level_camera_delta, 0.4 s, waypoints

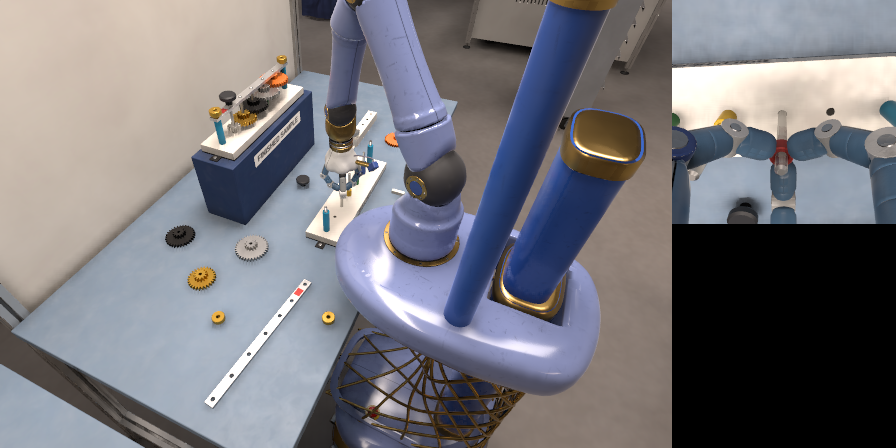R 14 741 852, 2 100 -1, -84 1 -54, 11, tips 0 -15 131, 11 5 132, -12 6 132. Base. Camera 822, 0 71 70, 100 0 0

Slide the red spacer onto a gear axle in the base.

R500549501500500500489t500505497i494496495m508496495 B500500500
